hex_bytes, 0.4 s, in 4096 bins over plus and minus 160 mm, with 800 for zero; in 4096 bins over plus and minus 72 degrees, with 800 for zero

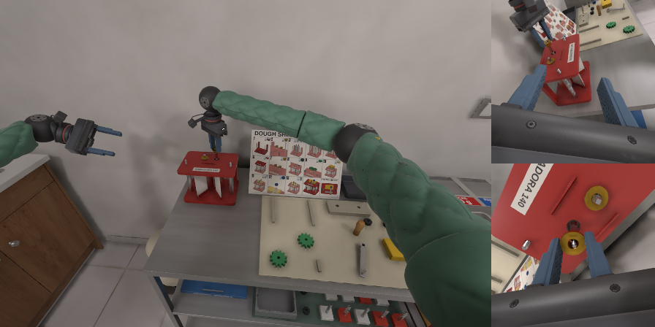R -123 467 755, 0 100 0, -70 0 71, 29. L -449 371 624, 95 31 8, -11 55 -83, 65. Base. Camera 1569, 0 59 81, 100 0 0

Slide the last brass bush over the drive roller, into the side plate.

8077FF87C800800800FF3800800800800800800680800800800
